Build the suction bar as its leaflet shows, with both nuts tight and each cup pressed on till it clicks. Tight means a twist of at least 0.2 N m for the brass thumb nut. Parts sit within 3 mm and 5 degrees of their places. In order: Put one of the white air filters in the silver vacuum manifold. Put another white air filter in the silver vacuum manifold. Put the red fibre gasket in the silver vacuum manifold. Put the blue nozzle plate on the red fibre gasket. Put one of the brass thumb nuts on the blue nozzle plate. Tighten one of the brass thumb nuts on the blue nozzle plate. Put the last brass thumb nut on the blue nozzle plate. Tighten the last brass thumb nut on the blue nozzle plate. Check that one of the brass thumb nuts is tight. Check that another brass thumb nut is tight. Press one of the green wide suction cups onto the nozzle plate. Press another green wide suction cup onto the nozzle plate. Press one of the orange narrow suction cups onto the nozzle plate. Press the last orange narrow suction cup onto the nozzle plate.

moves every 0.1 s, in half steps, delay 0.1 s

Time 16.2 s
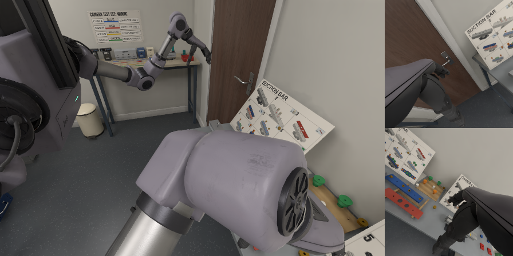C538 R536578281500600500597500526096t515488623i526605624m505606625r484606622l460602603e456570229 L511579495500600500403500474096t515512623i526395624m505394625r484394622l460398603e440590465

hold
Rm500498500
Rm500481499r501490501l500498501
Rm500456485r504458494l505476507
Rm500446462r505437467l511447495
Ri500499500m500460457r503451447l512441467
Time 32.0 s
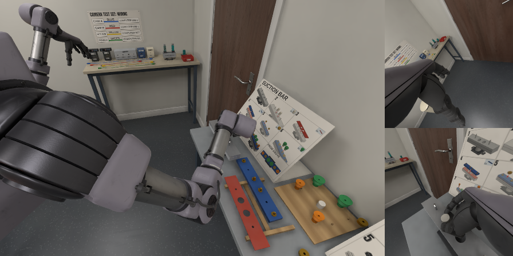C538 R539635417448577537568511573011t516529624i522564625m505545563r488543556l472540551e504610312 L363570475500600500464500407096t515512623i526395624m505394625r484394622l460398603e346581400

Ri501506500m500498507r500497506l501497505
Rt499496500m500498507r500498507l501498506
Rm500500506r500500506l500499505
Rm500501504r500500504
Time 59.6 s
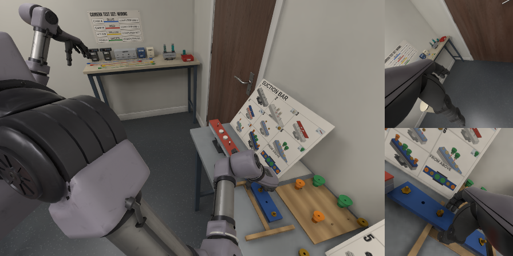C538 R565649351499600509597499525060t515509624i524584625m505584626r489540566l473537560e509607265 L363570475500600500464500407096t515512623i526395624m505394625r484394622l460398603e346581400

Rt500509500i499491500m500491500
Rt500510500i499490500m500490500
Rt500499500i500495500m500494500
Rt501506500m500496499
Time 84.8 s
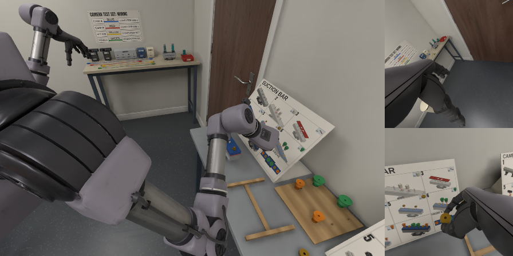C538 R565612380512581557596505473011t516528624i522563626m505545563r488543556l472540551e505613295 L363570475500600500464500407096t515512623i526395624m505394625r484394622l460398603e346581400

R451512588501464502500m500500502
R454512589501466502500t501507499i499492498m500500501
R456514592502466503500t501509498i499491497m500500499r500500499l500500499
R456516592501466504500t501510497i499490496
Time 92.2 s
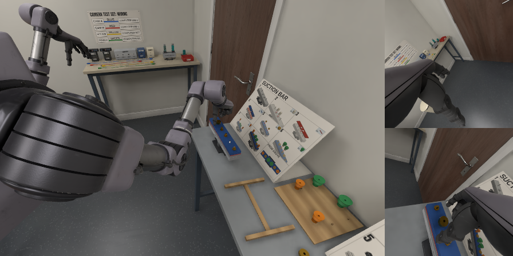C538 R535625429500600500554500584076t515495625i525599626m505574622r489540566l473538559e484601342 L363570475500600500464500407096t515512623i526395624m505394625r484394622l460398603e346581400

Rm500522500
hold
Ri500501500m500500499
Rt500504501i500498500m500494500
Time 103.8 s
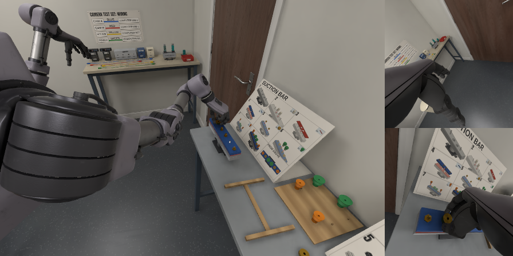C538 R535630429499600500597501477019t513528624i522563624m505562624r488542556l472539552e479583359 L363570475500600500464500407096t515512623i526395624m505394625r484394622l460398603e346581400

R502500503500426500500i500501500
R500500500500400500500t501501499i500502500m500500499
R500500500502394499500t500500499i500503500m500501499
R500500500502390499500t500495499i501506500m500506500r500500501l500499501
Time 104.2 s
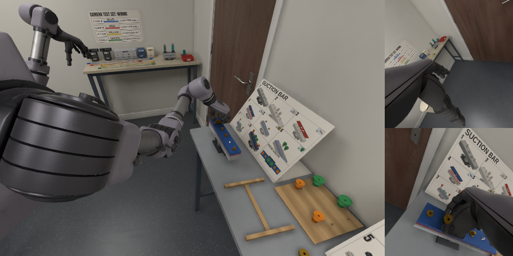C538 R535630429499600500598501522022t514526624i522564624m505563624r488541557l472539553e477595351 L363570475500600500464500407096t515512623i526395624m505394625r484394622l460398603e345581400

R501500497500392500500t501495500i500505501m500508501r500499505l500499503
R500498500500390500500t501497501m500506502r500499506l500499504
R500498500501390502500i500502501r500500506l500499505
R500498500501390502500m500501501
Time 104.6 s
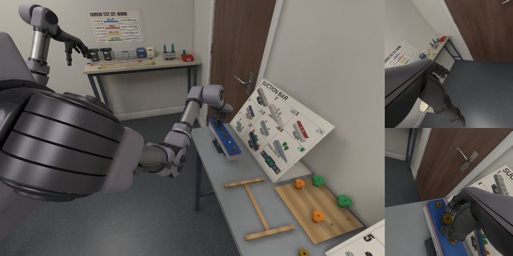C538 R535630429501600499540501591034t514521624i523571625m505571625r489540563l473538556e488602340 L363570475500600500464500407096t515512623i526395624m505394625r484394622l460398603e346581400

R501498497501390502500t501502500i500499500r500500503
R501500497499390503500t501505500i500496500m500497500l500500501
R502500499499392503500t500506500i499494500m500495500r500500501
R500496500501418504500t500505500i499495500m500495500
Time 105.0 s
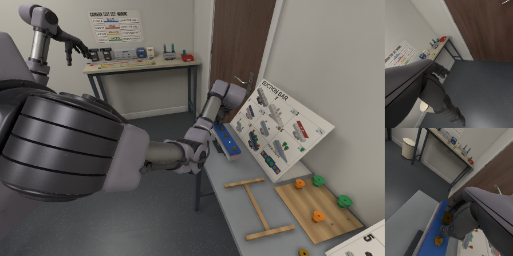C538 R535630429502600499459501591029t515525625i522569626m505569625r489540566l473537559e503590344 L363570475500600500464500407096t515512623i526395624m505394625r484394622l460398603e345581400

R500496500501462504500t500505500i500495500m500496500
Rt500506499i500497499m500497499r500500499
R499500498500502500500t502518494i499491497m500492497r500500497l500500498
R500502500500532500500t503528489i499485495m500488495
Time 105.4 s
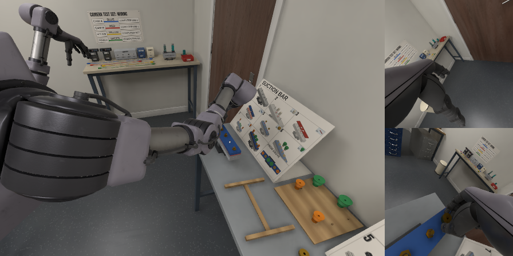C538 R535630429500600500436500577020t515529625i522565626m505564625r489540566l473537559e505585347 L363570475500600500464500407096t515512623i526395624m505394625r484394622l460398603e346581400

R498502501498576501500t503525490m500490496r500500497l500500497
R497500502500602500500t503523492i499485495r500500497
R498500504500608500500t504521493i499486496m500493497r500500497l500500498
R499500503500612500500t504519494i499488497m500494498r500500497l500500498
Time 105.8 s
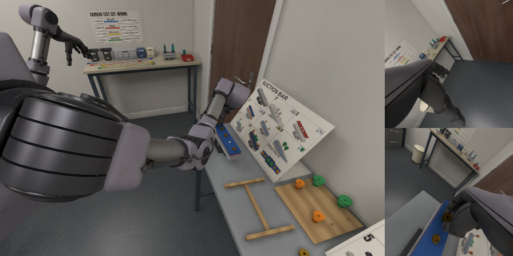C538 R535630429500600499488501599017t514531624i522564625m505561624r489540562l473537556e495599339 L363570475500600500464500407096t515512623i526395624m505394625r484394622l460398603e346581400

R499500503502614499500t504517495i499491498m500496499r500501497l500500498
R501500504501612497500t503513496i499492498m500498499l500501498
R501500504499610498500t503511497i500494498m500499500r500501498l500501498
R501500504499612498500t503508498i500496498m500501500r500501498l500501498
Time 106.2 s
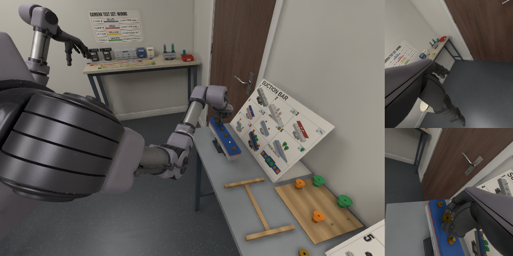C538 R535630429499600500566501575018t514529624i522563626m505561624r488541558l473538554e480601343 L363570475500600500464500407096t515512623i526395624m505394625r484394622l460398603e346581400

R501500504499610498500t503508499i500496499
R502500503499610498500t504510498r500501499l500501499
R503500505498604497500t504515496i499494498m500497499
R502498503498580497500l500501499
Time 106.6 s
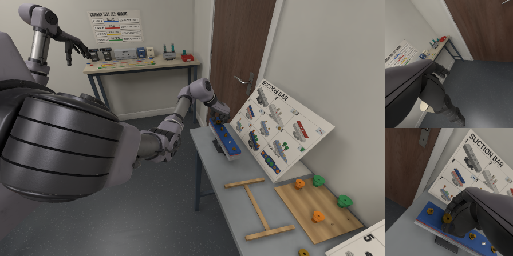C538 R535630429498600501600501502020t514528625i522563625m505562624r488542556l472539552e478588356 L363570475500600500464500407096t515512623i526395624m505394625r484394622l460398603e346581400

R504498502499542498500t505514496
R504498502t505515496
Rt505516496i499493499m500496499
Rt505518495
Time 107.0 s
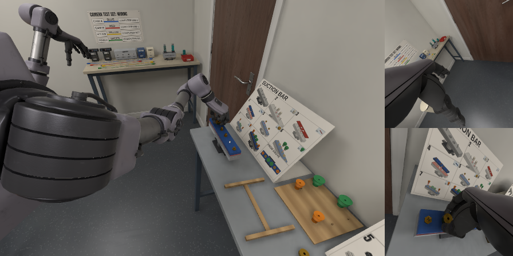C538 R535630429499600500597501475019t514529624i522563625m505562624r488542556l472540551e479583360 L363570475500600500464500407096t515512623i526395624m505394625r484394622l460398603e346581400

R501500502i499492498
hold
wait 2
R504498502500498500500t503511497i500495498m500497499
R504498502500490500500t501503500i500499500m500499500
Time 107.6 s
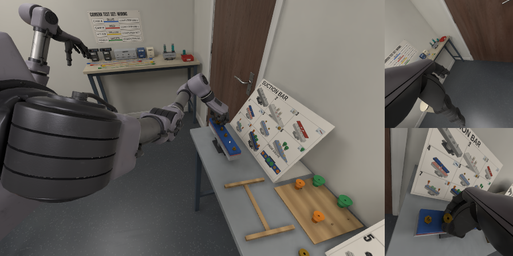C538 R535630429499600500597501475018t514529624i522563625m505562624r488542556l472540551e479583360 L363570475500600500464500407096t515512623i526395624m505394625r484394622l460398603e346581400

R505500504500454500500t500499500i500501500m500501500
R502500503500416500500
R500500500500396500500i500501500m500501500
R501500497502392499500t500500499i500502500
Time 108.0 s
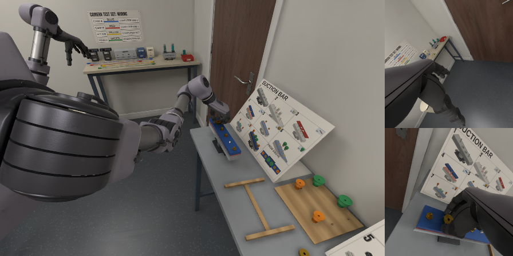C538 R535630429499600500598501518022t514527625i522564625m505564625r488542556l472540551e477596350 L363570475500600500464500407096t515512623i526395624m505394625r484394622l460398603e345581400

R502498499502388499500t500497500i500504500m500504500
R502498499502390499500t500494500i501507500m500507500r500499504l500499503
R500498500502388499500t500495500r500499505l500499504
R500500500500390500500t501498500r500499505l500499505
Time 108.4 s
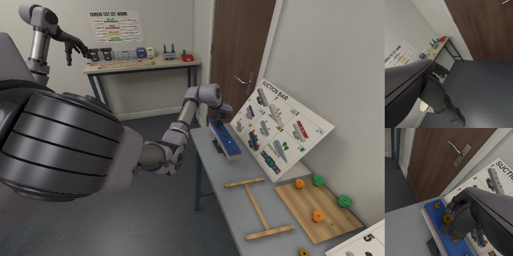C538 R535630429500600499553500585032t514522625i522570625m505569625r488542558l472539553e485602340 L363570475500600500464500407096t515512623i526395624m505394625r484394622l460398603e346581400

R502498499501392502500t501501500r500499505l500499505
R502496499501388502500t501503500i500498500m500499500r500499505l500499505
R502498499501388502500t500506500i500495500m500496500l500499503
R500498500499396503500
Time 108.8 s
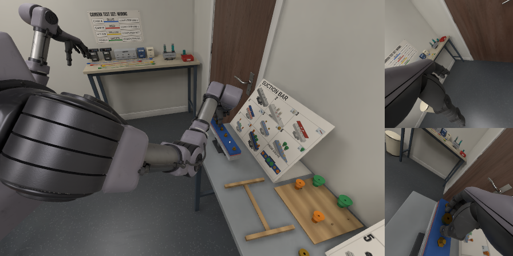C538 R535630429501600499473501596032t515523624i523570625m505570625r489540565l473538559e501594342 L363570475500600500464500407096t515512623i526395624m505394625r484394622l460398603e345581400

R500496500501432504500t500505500i500495500m500496500
R500496500502472503500t500505500i500495500m500496501
Rt500507498i500497499m500498499l500500499
R499500498500506500500t502518494i499492497m500493497r500500497l500500498
